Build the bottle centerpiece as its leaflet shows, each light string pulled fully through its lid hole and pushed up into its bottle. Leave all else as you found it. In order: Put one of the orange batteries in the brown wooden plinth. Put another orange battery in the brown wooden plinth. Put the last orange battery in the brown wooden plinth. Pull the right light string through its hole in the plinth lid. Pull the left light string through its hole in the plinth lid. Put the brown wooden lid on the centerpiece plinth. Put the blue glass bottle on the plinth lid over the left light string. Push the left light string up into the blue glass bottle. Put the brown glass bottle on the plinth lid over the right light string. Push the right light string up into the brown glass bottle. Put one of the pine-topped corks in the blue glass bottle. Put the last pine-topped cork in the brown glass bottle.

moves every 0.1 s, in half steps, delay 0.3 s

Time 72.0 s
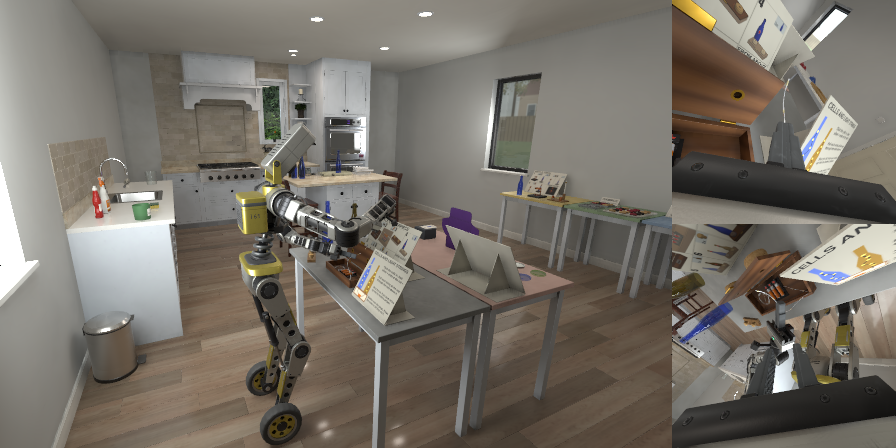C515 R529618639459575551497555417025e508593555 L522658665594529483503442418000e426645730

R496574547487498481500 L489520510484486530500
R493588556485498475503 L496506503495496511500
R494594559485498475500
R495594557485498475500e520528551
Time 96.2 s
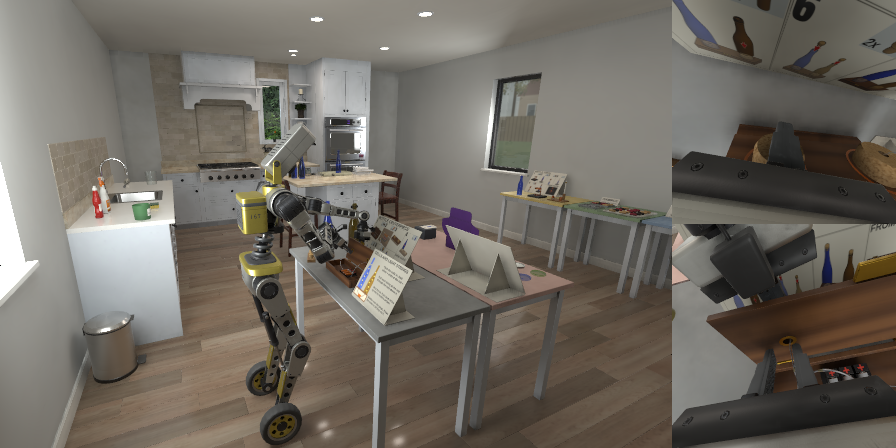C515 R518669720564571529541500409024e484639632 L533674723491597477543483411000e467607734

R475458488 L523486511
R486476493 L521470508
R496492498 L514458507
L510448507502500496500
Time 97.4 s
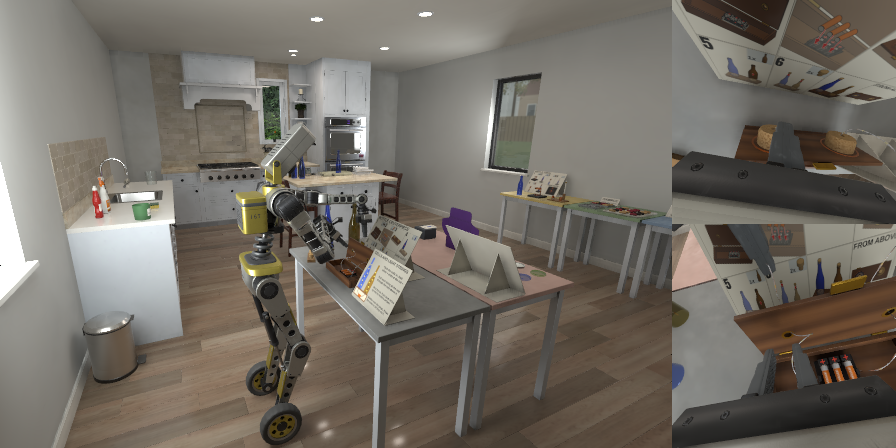C515 R512659717564571529541500409024e484639632 L540649729511598483539480410000e463598745

L508432515507502472500
L505458509505502485500
hold
L501500498500500500500
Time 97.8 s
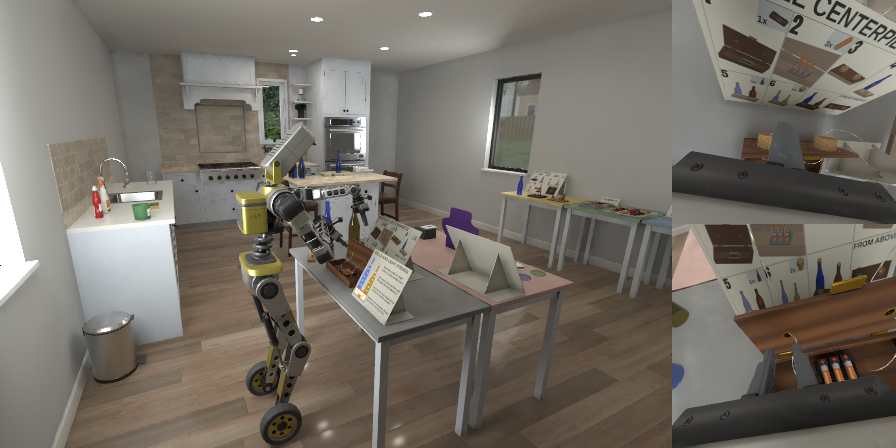C515 R512659717564571529541500409024e484639632 L542633733533594489534477409000e455595755

hold
hold
L499500502500500500530
hold
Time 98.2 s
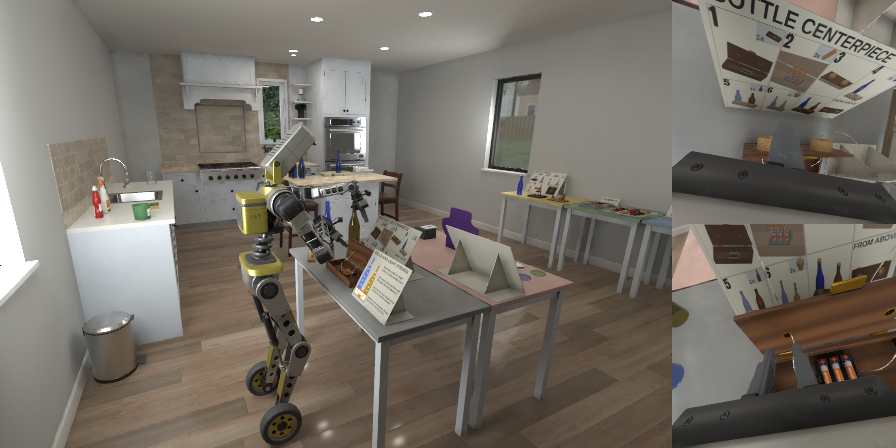C515 R512659717564571529541500409024e484639632 L542629733537592490533476408000e454594757

L500500500
hold
R501498498503496499512
R505494494522482495500
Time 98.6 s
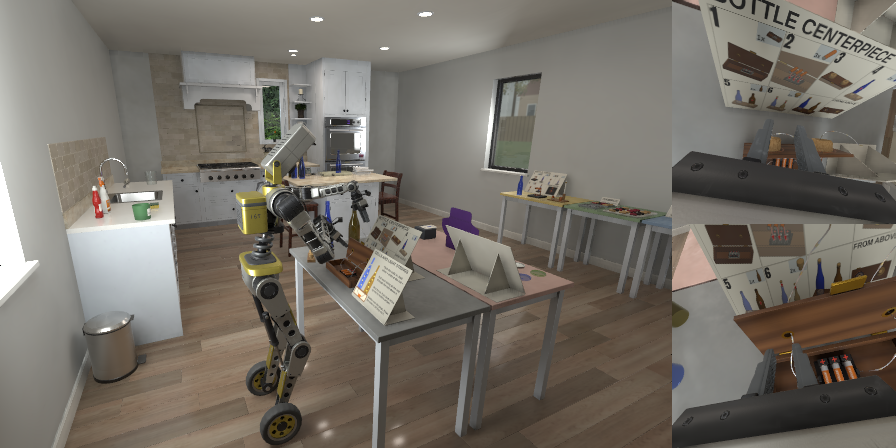C515 R512659717564571529541500409024e484639632 L542629733538592490533476408030e453594757

R511486485539466492514 L500496500
R515466474539452492500 L490476502
R517444468529446496511 L476456509498500499506
R529428463501456507500 L451464514493500501500
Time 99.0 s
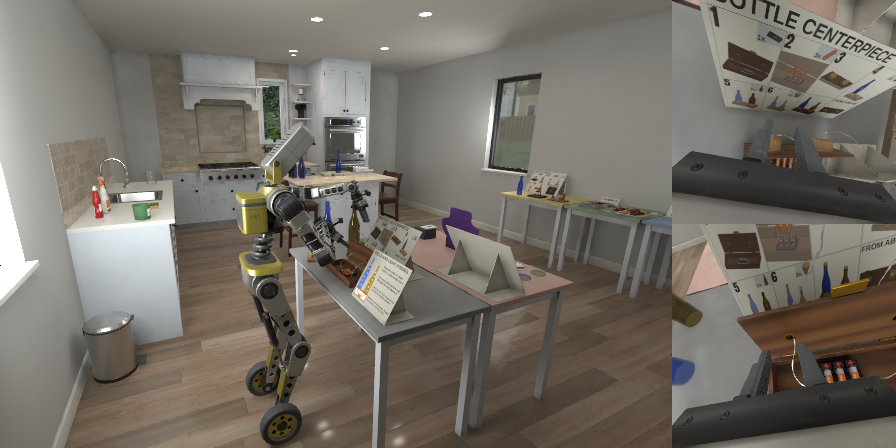C515 R513658715561563547553512416047e487642620 L542629733537592490533476408030e454594757

R539422461472472518506 L428488517488500503505
R542438467454494527500 L405514513481500502500e412518549
R542462471447514532500 L390530508477500502504
R542482478447528532500 L385536509475500501500
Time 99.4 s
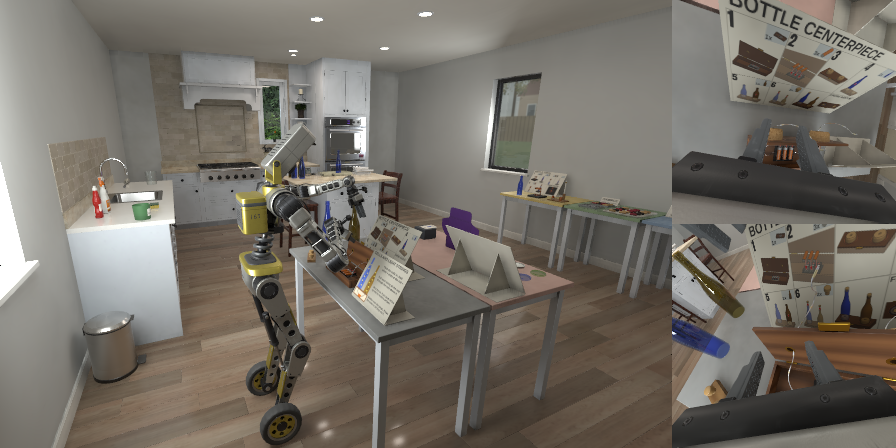C515 R518645708542561567575519436064e498637603 L534622735537592486533473409041e449592761

R539498483452538530500 L384536511476500500505
R536520489459542525500 L383532513478500500500
R532534493468540520500 L382526515478500500500
R521524497481526511500 L385520514479500501500
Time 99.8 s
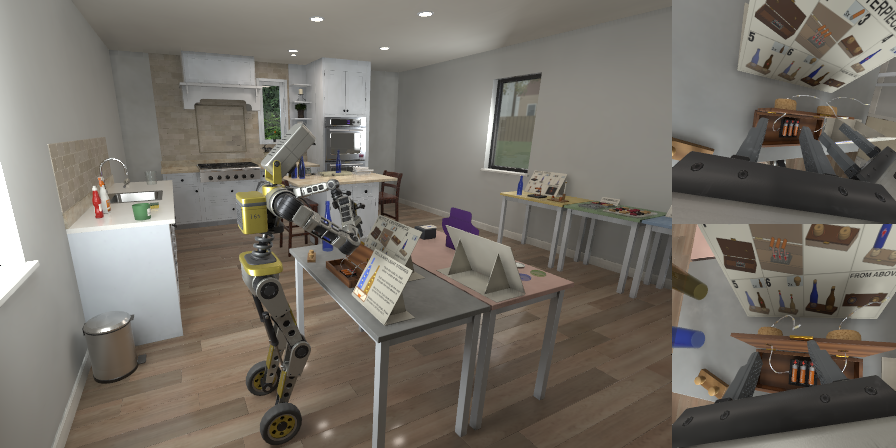C515 R528638702529591530559508419064e512619620 L508629739537588470533457416050e419598774

R507508499 L396516510481500502500
L436508505
hold
L500502500
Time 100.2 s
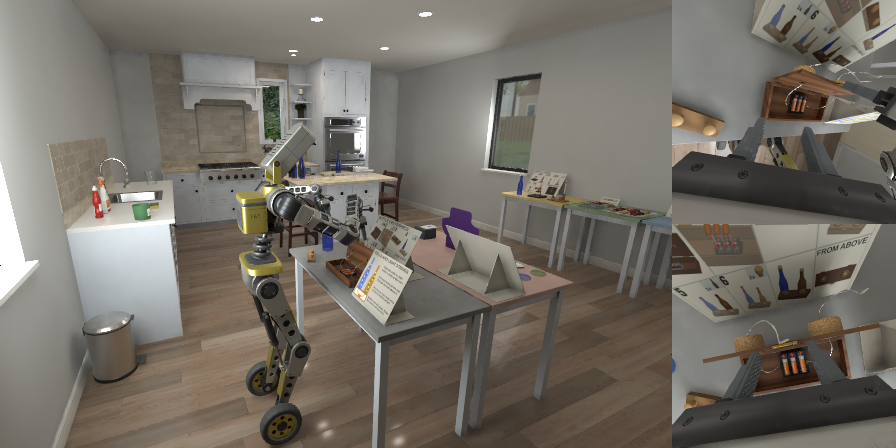C515 R533643701523597510541500409064e511615628 L483634742537583457534445423050e391591775

L500502500
hold
R500502500500500500493
R504514502
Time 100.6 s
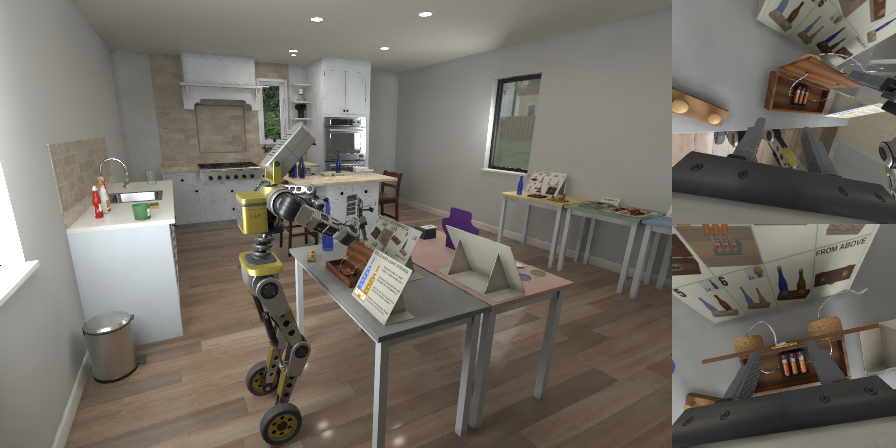C515 R533643701523597511541500409064e511615628 L480634742536582456534445424050e389589775

R507526503500500500486
R509532504
R507530503
R504520502
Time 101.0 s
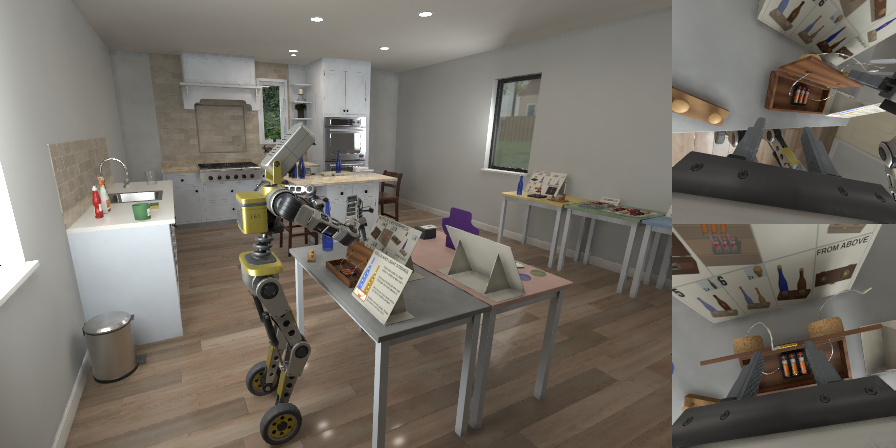C515 R534646701523597510541500409050e510616628 L480634742536582456534445424050e389589775

hold
hold
hold
R500500500500500500497
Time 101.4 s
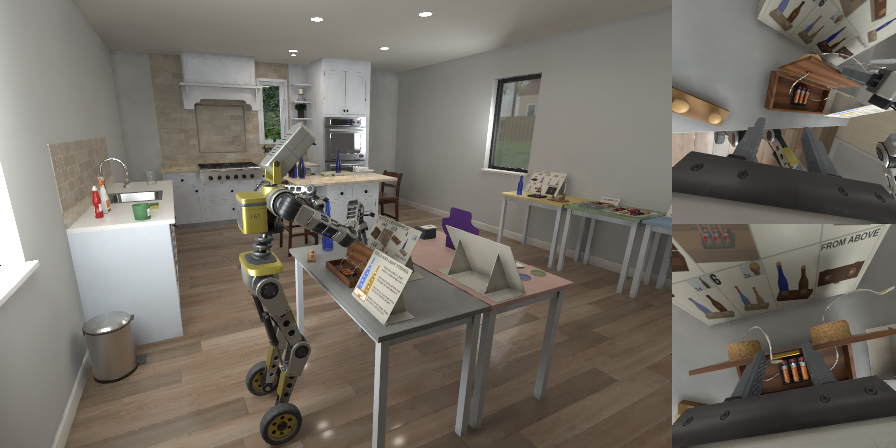C515 R535651702523597511541500409050e510617628 L480634742536582456534445424050e389589775

R500500500500500500508
R500500500500500500497
hold
hold
R500498500500500500497
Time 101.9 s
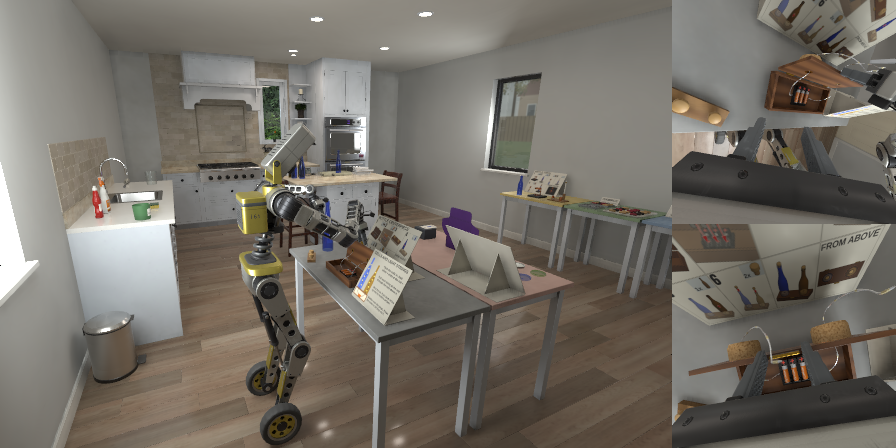C515 R535651702523597511541500409048e510617628 L480634742536582456534445424050e389589775

hold
R500500500500500500497
hold
hold
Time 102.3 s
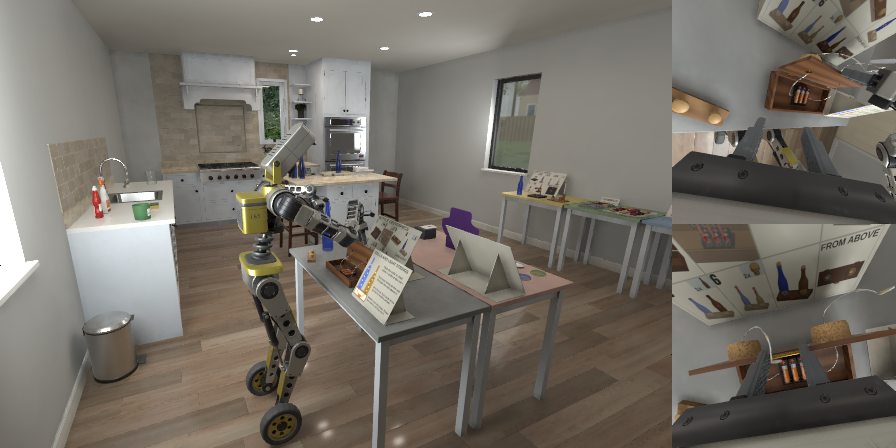C515 R535650702523597510541500409040e510617628 L480634742536582456534445424050e389589775

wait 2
R484498492502500496500
R466496484503500493500
R449500476504500491500e489534472
R440504472505500489500
R433514468506500487500
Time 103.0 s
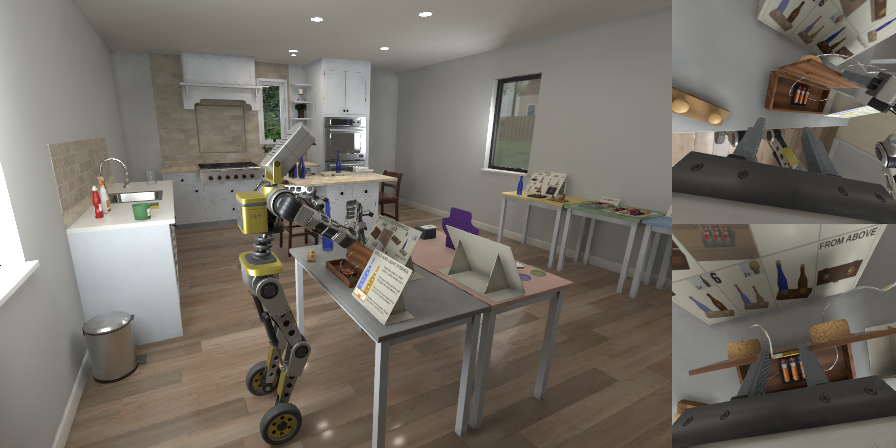C515 R532650701525596511541500409040e510618627 L480634742536582456534445424050e389589775

R431524467506500487500
R433534468505500489500
R437542470505500489500
R442552473504500491500
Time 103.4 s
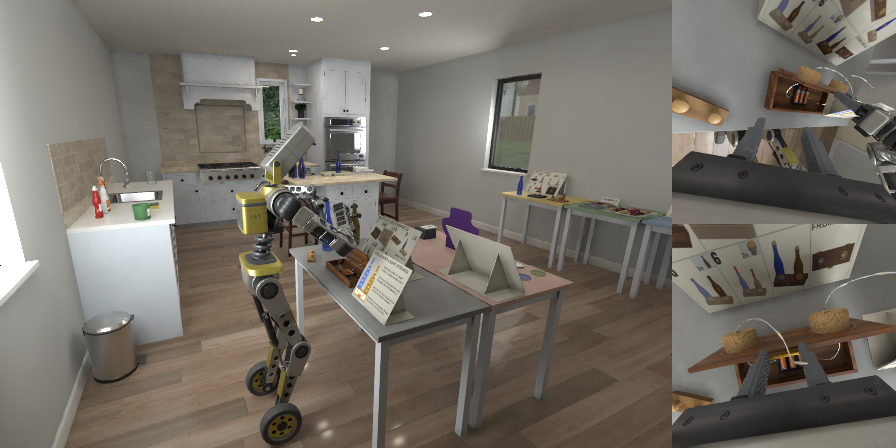C515 R517652693536592516541500409040e506627618 L480634742536582456534445424050e389589775

R448556475503498495500
R458558480502498496500
R467554485501500498500
R477546489501500498500
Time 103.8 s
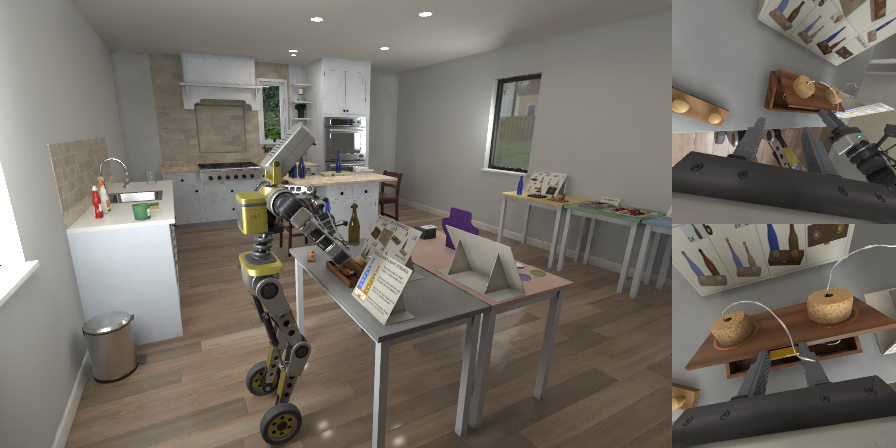C515 R504662688543588519542500409040e501634611 L480634742536582456534445424050e389589775

R484538492
R487528494e485512490
R491522496500500500500
R493518497
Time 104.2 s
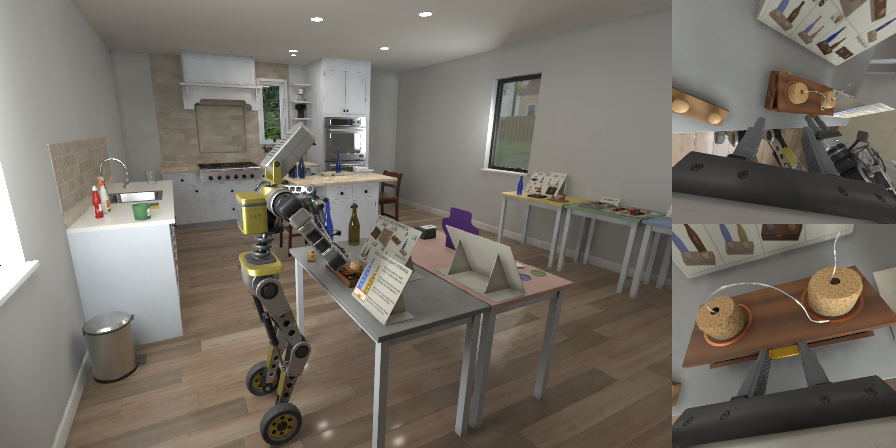C515 R499673685544587520542500409040e497638607 L480634742536582456534445424050e389589775

R495514497
R496512498
R496512498500500500500
R496510498
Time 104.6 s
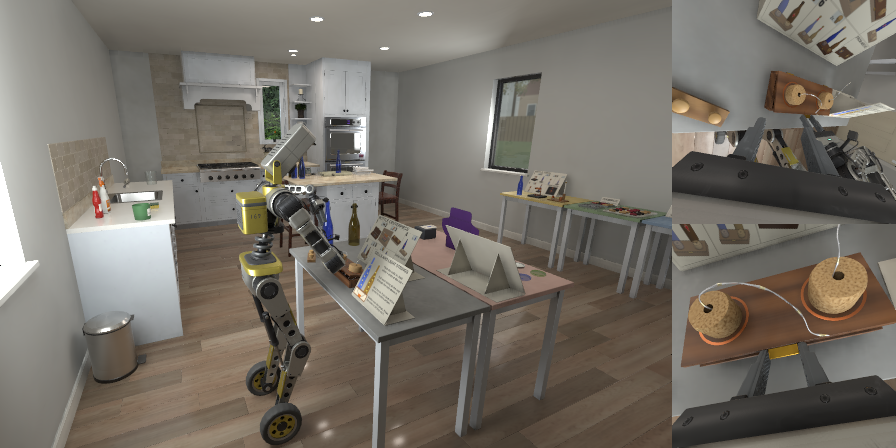C515 R497677685545587520541500409040e495640605 L480634742536582456534445424050e389589775

R496508498
R498506499
R498506499
R498506499
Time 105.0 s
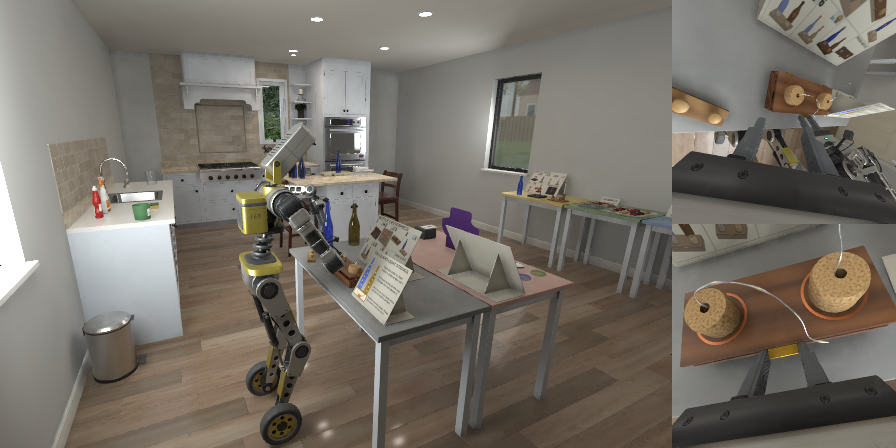C515 R497680684545587520541500409040e494640605 L480634742536582456534445424050e389589775

R498506499
R498506499
R498506499500500500500
R498504499
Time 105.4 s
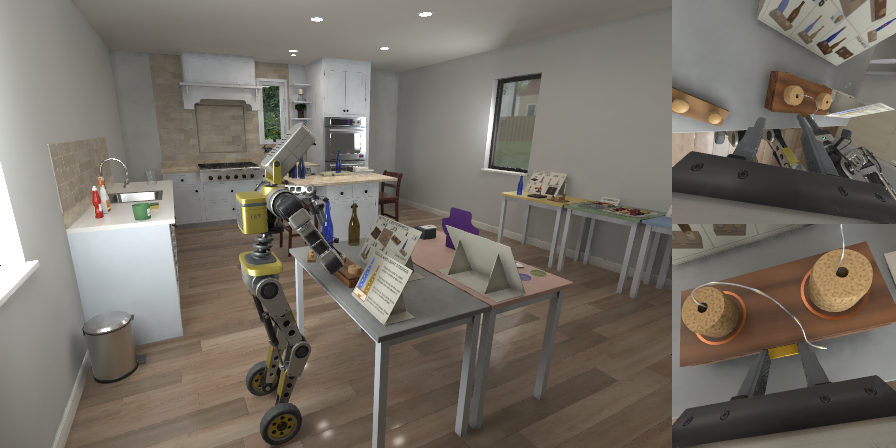C515 R497681684545587520541500409040e494640605 L480634742536582456534445424050e389589775

R498504499
R498506499
R498506499
R498504499
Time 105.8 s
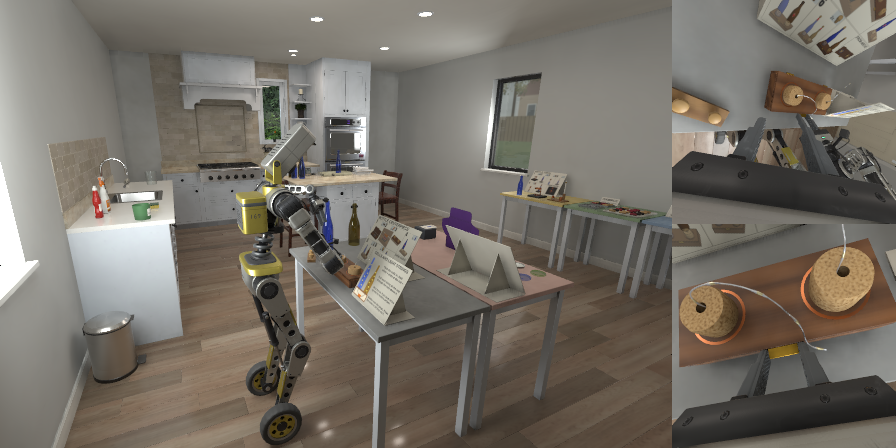C515 R497682684545587520541500409040e493641604 L480634742536582456534445424050e389589775

R498504499
R498506499
R498506499500500500500
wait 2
R500500500500500500500
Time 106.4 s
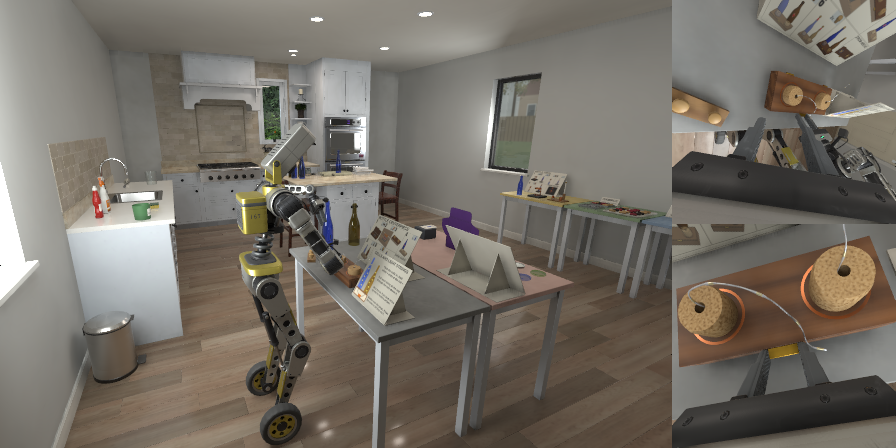C515 R497683684546586521541500409040e493641604 L480634742536582456534445424050e389589775

hold
hold
hold
R500500500500500500520
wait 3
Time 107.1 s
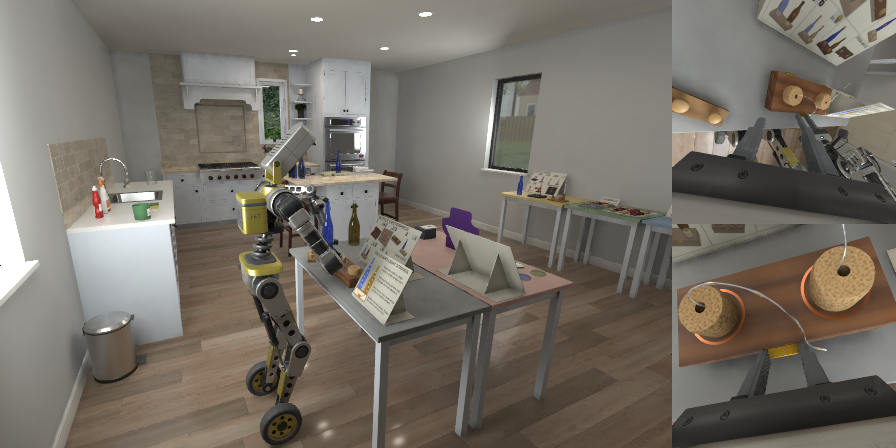C515 R497683684546586521541500409041e493641604 L480634742536582456534445424050e389589775

R496494498
R487478494499500502500
R480456491
R486436493
